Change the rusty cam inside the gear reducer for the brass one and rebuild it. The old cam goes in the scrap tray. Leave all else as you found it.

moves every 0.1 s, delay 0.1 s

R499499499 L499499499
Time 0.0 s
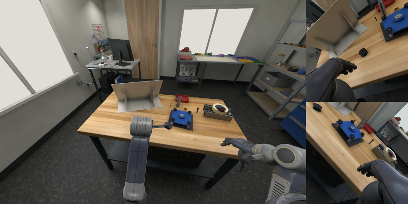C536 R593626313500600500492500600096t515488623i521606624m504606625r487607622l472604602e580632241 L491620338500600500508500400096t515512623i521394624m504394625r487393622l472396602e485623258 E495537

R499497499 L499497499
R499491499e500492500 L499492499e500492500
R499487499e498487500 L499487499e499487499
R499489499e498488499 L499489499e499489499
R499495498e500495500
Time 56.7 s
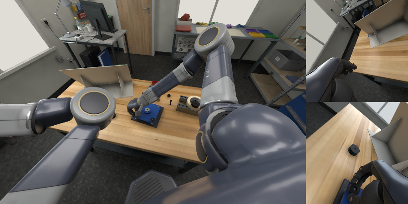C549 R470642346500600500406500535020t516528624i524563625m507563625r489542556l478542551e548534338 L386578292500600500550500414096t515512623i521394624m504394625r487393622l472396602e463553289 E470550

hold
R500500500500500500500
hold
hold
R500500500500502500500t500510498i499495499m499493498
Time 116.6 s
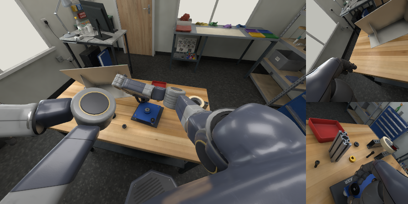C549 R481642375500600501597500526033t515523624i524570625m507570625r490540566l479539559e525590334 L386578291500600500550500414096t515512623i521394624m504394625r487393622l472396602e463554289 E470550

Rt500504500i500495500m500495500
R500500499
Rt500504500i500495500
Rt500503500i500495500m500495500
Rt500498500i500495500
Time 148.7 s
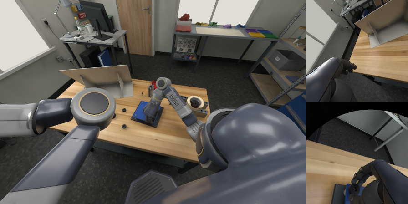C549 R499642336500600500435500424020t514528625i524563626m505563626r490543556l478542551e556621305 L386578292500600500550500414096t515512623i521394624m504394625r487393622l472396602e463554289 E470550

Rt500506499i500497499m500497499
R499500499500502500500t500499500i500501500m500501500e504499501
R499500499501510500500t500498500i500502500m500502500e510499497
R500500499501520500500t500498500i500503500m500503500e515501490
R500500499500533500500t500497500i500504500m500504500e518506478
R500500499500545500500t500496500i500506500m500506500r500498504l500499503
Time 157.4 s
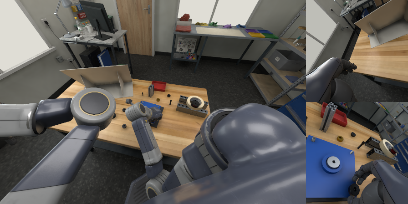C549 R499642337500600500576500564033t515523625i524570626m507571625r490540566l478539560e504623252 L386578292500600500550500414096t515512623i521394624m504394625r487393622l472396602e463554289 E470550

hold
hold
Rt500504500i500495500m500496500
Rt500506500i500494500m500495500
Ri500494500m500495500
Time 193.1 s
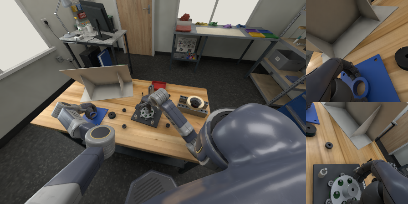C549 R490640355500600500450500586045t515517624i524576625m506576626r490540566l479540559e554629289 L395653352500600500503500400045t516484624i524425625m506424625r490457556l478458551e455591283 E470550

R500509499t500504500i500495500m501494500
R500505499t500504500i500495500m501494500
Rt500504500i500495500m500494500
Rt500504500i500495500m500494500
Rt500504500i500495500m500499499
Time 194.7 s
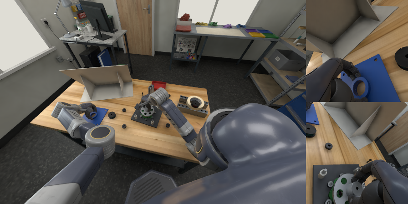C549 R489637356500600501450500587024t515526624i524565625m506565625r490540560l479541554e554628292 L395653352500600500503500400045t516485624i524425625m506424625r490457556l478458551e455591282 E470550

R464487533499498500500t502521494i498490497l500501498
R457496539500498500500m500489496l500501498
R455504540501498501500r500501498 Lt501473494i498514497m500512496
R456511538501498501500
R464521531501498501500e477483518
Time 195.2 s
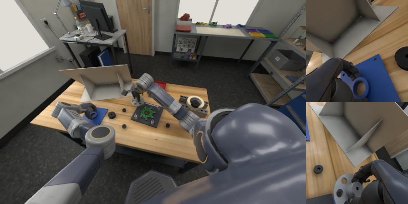C549 R470633374501600499447501585024t516526624i524564625m506565626r490541557l478542552e545614317 L395653352500600500503500400045t516485624i524426625m506425625r490457556l478458551e455591282 E470550

R475529523501498501500t501521494r499502499e483491509
R487532513501498501500e490499500
R495529505e496504496
R499521501502499500500
R501513499
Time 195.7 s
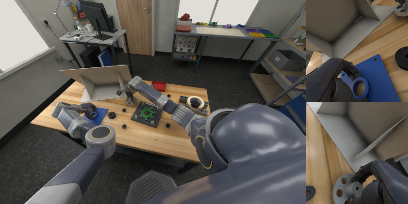C550 R457647385500600499444501583024t516526624i524564625m506565626r490543556l478542551e537610321 L395653352500600500503500400045t516485624i523426625m506425625r490457556l478458551e455592282 E470550

hold
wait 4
Rt500511497i499495498m500494498
Rt500499500i500499500m500499500
Rt500499500i500502500m500501500
R500498498t500498500i500503500m500503500
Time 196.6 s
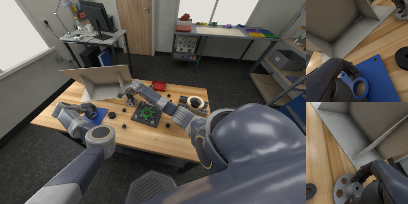C549 R457651385500600500444500583027t516524624i524565625m506565626r490543556l478542551e537612320 L395653352500600500503500400045t515485624i523426625m506425625r490457556l478458551e455591282 E470550

R500494498t500497500i500504500m500504500
R500488498t500493500i500509500m500510500r500499502l500499502
R500482499t500492500i500511500m500511499r501496503l500498504
R500479499r500499505l500499503
R500483499r500499503l501499505
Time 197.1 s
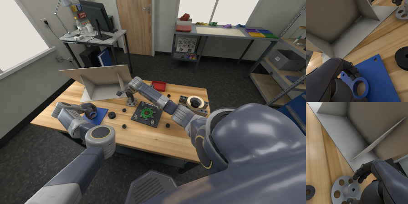C549 R457645385500600500444500583045t516516624i524576625m506577625r490541558l478540554e537611321 L395653352500600500503500400045t515485624i523426625m506425625r490457556l478458551e455591282 E470550

R500490499r500501505
R500494499r500499505l501499504
Rt499500500r500499504l500500502
R500499499r500500502
Rr500500501
hold
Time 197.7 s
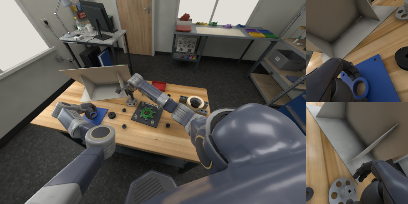C549 R457641385500600500444500583049t515515624i524579625m506579625r490540565l478539559e537609323 L395653352500600500503500400045t515485624i523426625m506425625r490457556l478458551e455591282 E470550

Rt500497501i499504501m500495499 Lt500473494i499514497
Rt500489502i497513502m499483489
Rt500480500i494521500m499470471
Rt500478498i493521497m500471458
Rt500484497i494513497m501485466
Ri498506498m501495480
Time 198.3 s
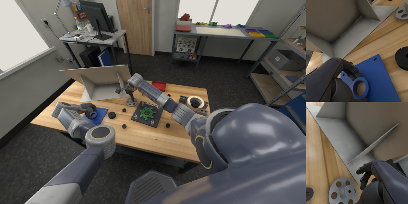C549 R457641385500600500444500583063t515496625i518600626m505548595r490540566l478539559e537609323 L395653352500600500503500400045t515485624i524426625m507425625r490457556l478458551e455591282 E470550

Ri499502499m501499492
Rm500499496
hold
hold
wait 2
R502493497500499500500t501507502i500494502
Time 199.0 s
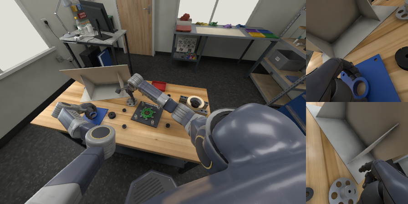C549 R457641385500600500444500583072t515488623i515606623m506543574r490540566l478539559e537609323 L395653352500600500503500400045t515485624i524426625m507425625r490457556l478458551e455591282 E470550

R506486494500498500500t501508502i500490503
R513484487500498500500t500514503i500483503m500500498r500500498l501500499
R520488480500498500500t500503501i500495501m501500500r500500501l501500500
R527492473500497500500t500510501i500491501m500500498r500500499l500500499e523513486
R533496468499497500500t500499500i500502500m500500501r500500501l500500501
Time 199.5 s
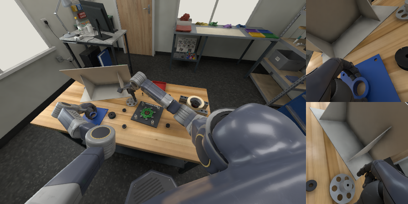C549 R463636380500600500442500581054t515499626i515591627m506543573r490540565l479539559e542611321 L395653352500600500503500400045t515485624i524426625m507425625r490457556l478458551e455591282 E470550

R537498465499498500500t500508501i500492501m500500499r500500498l500500499
R538501463500498500500t500494498i500508498m500500502r500500501l500500501
R536505465500497499500t500501500i500499500m500501500r499500500l501500500
R531509470499497499500t500509500i500490500m500500497r500501498l500500498
R522515478499497499500t500496499i500505499m500500501r500500501l500500501 Lt502473494
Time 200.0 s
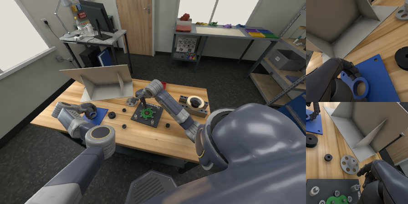C549 R482635362500600501438499578053t515500626i515593626m506543574r490540565l479539559e554623303 L395653352500600500503500400045t515485624i524426625m507425625r490457556l478458551e455591282 E470550

R513519486e503510473
R506515493m500500502
R502509498
R500504499
R500501499500499500500
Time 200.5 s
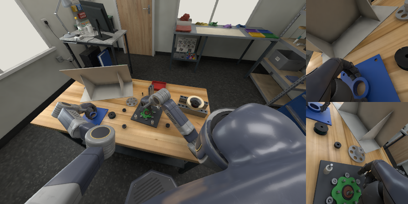C549 R489643356500600500436500577059t515497625i515598625m506543574r490540566l478539560e555629289 L395653352500600500503500400045t515485624i524426625m507425625r490457556l478458551e455591283 E470550

hold
hold
R500502498500501500500t500503500i500495500
R500506498500502500500t500504500
R500511499t500504500i500495500
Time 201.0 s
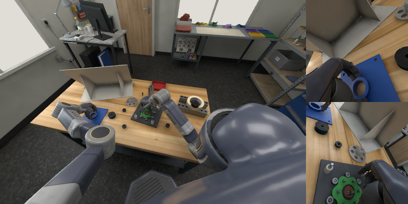C549 R489644356500600500436500576058t515497625i515596625m506543574r490540566l478539560e555629289 L395653352500600500503500400045t515485624i524426625m507425625r490457556l478458551e455591283 E470550

R500513499t500504500i500495500
R500508499t500504500i500495500
Rt500504500i500495500
Rt500504500i500495500
Rt500504500i500495500
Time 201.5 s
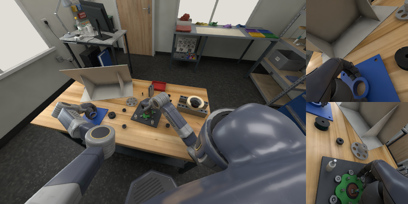C549 R489649356500600500436500577046t515504625i515587625m506543574r490540566l478539560e554630285 L395653352500600500503500400045t515485624i524426625m507425625r490457556l478458551e455591283 E470550

Rt500501500i500498500
Rt500507500i500493500m500500499r500500498l500500498 Lt503473494
Rt500513500i501487500m500500497r500500497l501500497
Rt500515500i501485500r500500497
Rt500516499i501484499m500500497r500500497l501501497
Rm500500497r500500497
Rm500500497r500500497l500500498
Rm500500497r500500497l500500498
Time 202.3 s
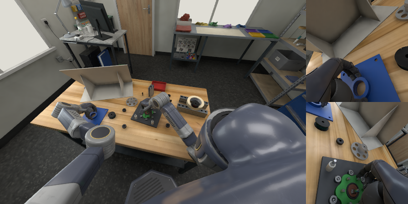C549 R489649356500600500436500577043t515506624i515585626m506544570r490540562l479540556e554630285 L395653352500600500503500400045t516485624i524426625m507425625r490457556l478458551e455591283 E470550

hold
Rm500500497r500501497l500501498
hold
Rm500500497l500501498
Rm500501498r500501499
hold
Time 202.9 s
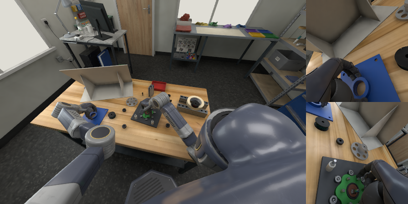C549 R489649356500600500436500577043t515506624i515585626m506544564r490541557l478541552e554630285 L395653352500600500503500400045t516485624i524426625m507425625r490457556l478458551e455591283 E470550

hold
R501499499t501515500m500501499r499501499
hold
hold
R501499499e497501499
Re491503496
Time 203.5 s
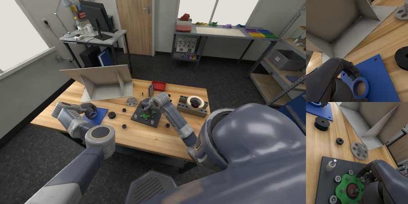C549 R489649356500600500436500577044t516506625i515585626m506545563r490542556l478541551e554630285 L395653352500600500503500400045t516485624i524426625m507425625r490457556l478458551e455591283 E470550

Re488503494
Re487503494
Re488503494
Re489502495
R501498499e490501496
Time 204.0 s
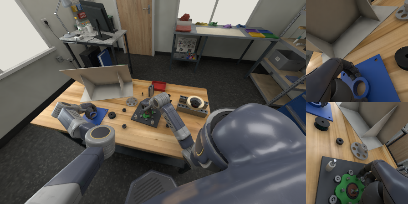C549 R489649356500600500436500577044t516506625i516585626m506545563r490542556l478541551e548632281 L395653352500600500503500400045t516485624i524426625m507425625r490457556l478458551e455591283 E470550

R501494499e495500501
R500488499
R500481498
R500476497
R502472486
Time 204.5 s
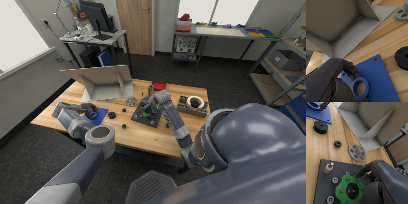C549 R489643356500600500436500577044t516506625i515585626m506545563r490542556l478541551e545632282 L395653352500600500503500400045t516485624i524426625m507425625r490457556l478458551e455592283 E470550

R504470471500499500500t499515499i501485499r500501499
R506477454
R507489441500499500500
R508501437
R507509440499499500500
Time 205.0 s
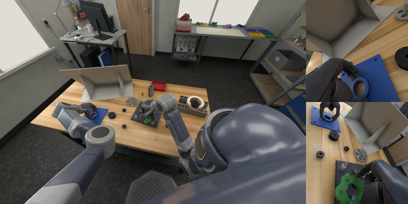C549 R492632334500600501436499576044t515506624i515585626m506545563r490543556l478541551e544633273 L395653352500600500503500400045t516485624i524426625m507425625r490457556l478458551e455591282 E470550

R506521450499498500500e490484413
R505533463e496474419
R504536477500498499500e505476444
R502532489e509485472
R501523496
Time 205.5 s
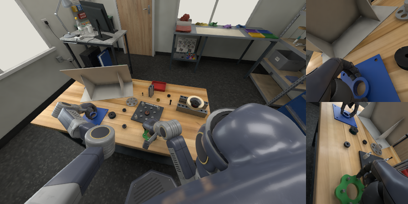C549 R495647315500600500433500575044t515506624i515585626m506545563r490543556l478541551e540624232 L395653353500600500503500400045t516485624i524426625m507425625r490457556l478458551e455592283 E470550

R501513499
R501506499
hold
Rt502515500
R500499499
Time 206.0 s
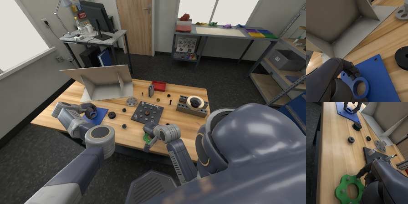C549 R495652314500600500433500575044t515506624i515585626m506545563r490543556l478541551e542622227 L395653353500600500503500400045t516485624i524426625m507425625r490457556l478458551e455591283 E470550

Rt501513500i500487499
Rt500505500i500495500
R500498499t499500500i500501500
R501498499t499498500i500502500
R501498499t499497500i500503500
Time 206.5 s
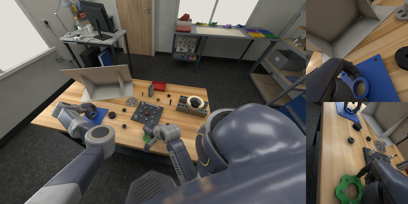C549 R495652314500600500433500575046t515505624i515586626m506545563r490543556l478541551e542622227 L395653353500600500503500400045t516485624i524426625m507425625r490457556l478458551e454591283 E470550

R501491498t500496500i501503500
R501482498t500491500i500511500m500499504r500499504l500499502
R500482499m500498507l501498505
R500488500m500498507r500498507l500499504
R500494500i500502500m500500506
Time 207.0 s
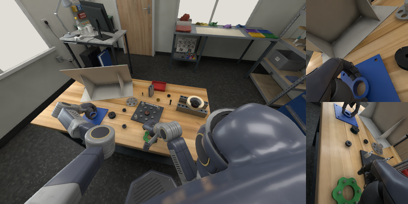C549 R495646314500600500433500575061t515495625i515598626m506544568r490542559l478540555e542623230 L395653353500600500503500400045t516485624i524426625m507425625r490457556l478458551e454591283 E470550

Rm500500505r500501503l500500502
Rr500500502
Rr500500502
R500499500t500502500i500498500r500499502l501499503
R500493502500502500500t500511500i500490500
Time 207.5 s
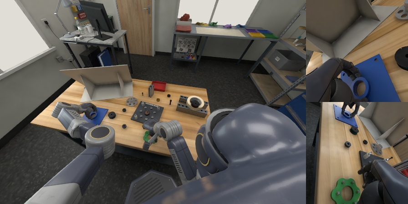C549 R495645314500600500433500575062t515494624i515599626m506543574r490541565l478540557e542624231 L395653353500600500503500400045t516485624i524426625m507425625r490457556l478458551e454591283 E470550

R499486506500504500500t500511500i500489500
R498483518500505500500t500510500i500490500
R496484531500505500500t500506500i500496500
R494488543500505500500i500497500l500500499
R493493553500505500500t500499500i500501500l500501500
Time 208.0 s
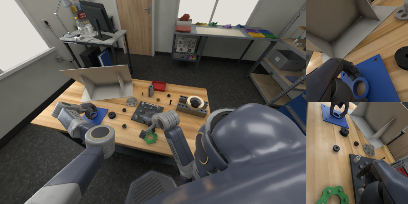C549 R493638325500600500439500579042t515508625i515586626m506543574r490540566l479539560e541631247 L395653353500600500503500400045t516485624i524426625m507425625r490457556l478458551e454591283 E470550

R493498557500506500500t500503500i500497500
R493501557500506500500
R493509547501505500500
R495517534501505501500t500498500i500501500l500499500
R497519517t500504500i500496500l500500499
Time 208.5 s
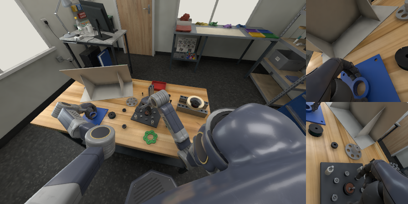C549 R489640353501600499448501585037t515511625i515583626m506543574r490540566l479540560e543632281 L395653352500600500503500400045t516485624i524426625m507425625r490457556l478458551e455591282 E470550

R499517504t500500499i500500499l501500500
R500511499501501500500t500502500i500498500
hold
hold
hold
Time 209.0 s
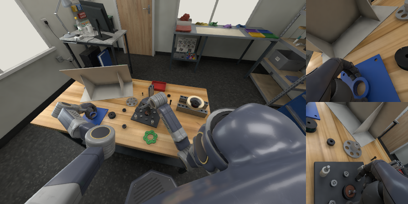C549 R489646356500600500450500587035t515512625i515581626m506543574r490540566l479539560e543632280 L395653352500600500503500400045t516485624i524426625m507425625r490457556l478458551e455591283 E470550

R500503498t500504500i500495500
R499507498
R500511498t500504500i500495500
R500512499t500504500i500494500
R500508499t500504500i500494500
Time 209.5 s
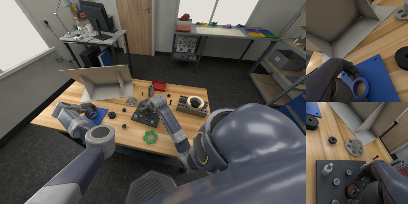C549 R489650356500600500450500587028t515516625i515576626m506543574r490540566l479539560e543633278 L395653352500600500503500400045t516485624i524426625m507425625r490457556l478458551e455591283 E470550

Rt500504500i500493500
Rt500505500i500493500 Li497515496m500512497
Rt500505500i500493500
R501500499t500504499i500494498
Rt501510498i501489497m500500498r500500498l500500498
Rt501515496i502484495m500500497r500500497
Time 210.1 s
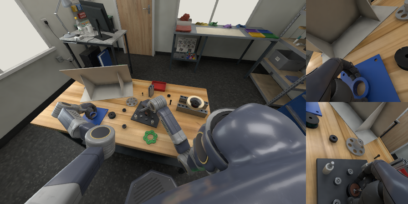C549 R488651356500600500450500587021t515520625i515569626m506543574r490540566l479539559e542633276 L395653352500600500503500400045t516485624i523426625m507425625r490457556l478458551e455591283 E470550

Rm500500497l500500497
R500498499t500515497i502483496m500500497r500500497
R500493499m500500497r500500497l501501498
R500487499m500500497l501501498
R501481499m500500497r500500497l500501498
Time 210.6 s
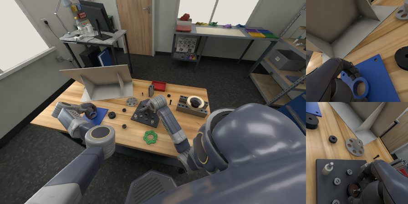C549 R488649356500600500450500587020t515521624i515569626m507544569r490540561l479540556e542633277 L395653352500600500503500400045t516485624i523426625m507425625r490457556l478458551e455591283 E470550

R503477498
R515474496500502500500t501516497m500500497r500501497l500500498
R530475494500504500500
R545483492500504500500m500500497r500501498l500501498
R555494490500504500500
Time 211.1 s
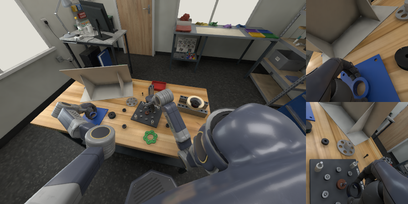C549 R498637355500600500453500588020t515521624i515568626m507544565r490541557l479541553e543632280 L395653352500600500503500400045t516485624i523426625m507425625r490457556l478458551e455591283 E470550

R558503489500505500500
R556511489500505500500m500502499r499501499l500500499
R545521491500505499500
R532529494500505499500
R518531496500504500500
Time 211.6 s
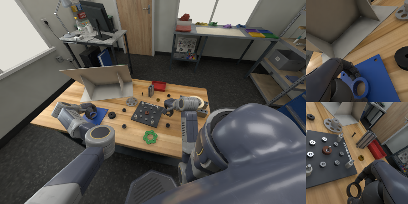C549 R526643350500600500462500592021t515521624i515568626m507545562r490542556l478542551e539633263 L395653352500600500503500400045t516485624i523426625m507425625r490457556l478458551e454591283 E470550

R507528498500504500500
R502520499500503499500
R500511499 Lt501473494i499514497
R500504499
hold
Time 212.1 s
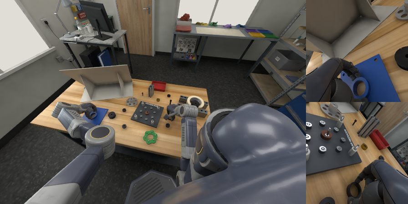C549 R529655349500600500466500594021t515521624i515568626m507545562r490542556l478542551e536632255 L395653352500600500503500400045t516485624i524426625m507425625r490457556l478458551e455591283 E470550

hold
R500500498t500508499i501492498
R500499498t500499500i500499500
R501499498t500499500i500501500
R501497498t500498500i500503500
R500489498t500497500i500504500
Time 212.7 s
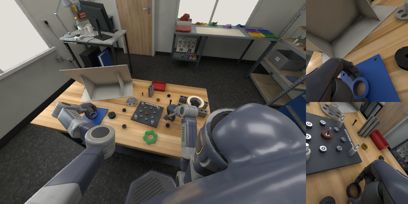C549 R529655349500600500466500594024t514519625i514570626m507545562r490542556l478542551e535632254 L395653352500600500503500400045t515485624i524426625m507425625r490457556l478458551e455591283 E470550

R499479498t500493500i500509500m500499503r500499502l500499501
R495471499500498500500t500496500i500507500m500499506r501497503l500499503
R488468501500496500500t501500500r500499506
R474471504500495500500i501500500m500500506r500500504l501499506
R460477507500495500500m500500505r500500503
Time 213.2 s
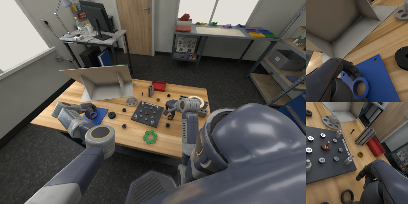C549 R525642349500600501463500593032t515515625i514578626m507544568r490540561l478540554e538633261 L395653352500600500503500400045t515485624i524426625m507425625r490457556l478458551e455591283 E470550

R450486508500495500500t500501500m500499505r500500502l500500503
R447494508500495501500r500500502l500500502e510498533
R448500508500496501500r500500502e507496531
R453504508500496500500r500500502
R462511505500495500500r500500502l501499501
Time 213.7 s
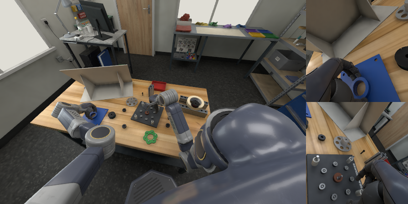C549 R498637354501600500455501589030t515516625i515577626m507543574r490540564l478540559e544633278 L395653352500600500503500400045t515485624i524426625m507425625r490457556l478458551e455592283 E470550

R474518503500495501500
R487519501r500500501
R496515499
R500508499
R501502499501500500500
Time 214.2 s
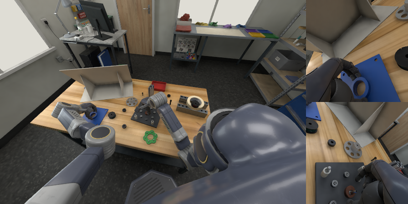C549 R488646356500600499450501586030t515516625i515577626m507543574r490540566l479539560e543632280 L395653352500600500503500400045t515485624i524426625m507425625r490457556l478458551e455591283 E470550

R501500499
hold
Rt500504500i500494500
R500503499t500505500i500493500
R501507499t500505500i500493500
R501510499t500505500i500493500
